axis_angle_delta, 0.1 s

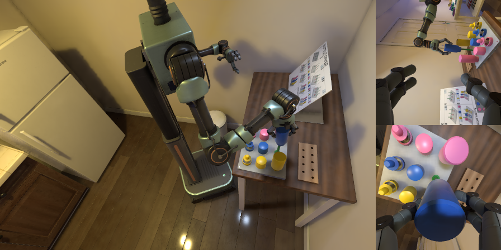R 410 -338 210, 10 -2 -99, 99 -13 10, 48, tips 0 -32 145, 12 33 146, -12 33 146. L 401 140 298, 1 -100 0, 0 0 -100, 73, tips 0 46 146, 12 -44 147, -12 -44 147. Base. Camera 34 -750 994, -3 64 -77, 94 -24 -23

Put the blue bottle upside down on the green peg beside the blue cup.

right position: 0.2 0.0 -1.2; rotation: 0.06 1.00 0.02 1.1; gripper: 3.3; thumb: 0.0 1.7 -0.4; index: 0.0 -1.4 -0.3; middle: 0.0 -1.4 -0.3
left position: 0.0 0.0 0.0; gripper: 7.4; thumb: 0.0 0.0 0.0; index: 0.0 0.0 0.0; middle: 0.0 -0.1 0.0
base: 0.0 0.0 0.0
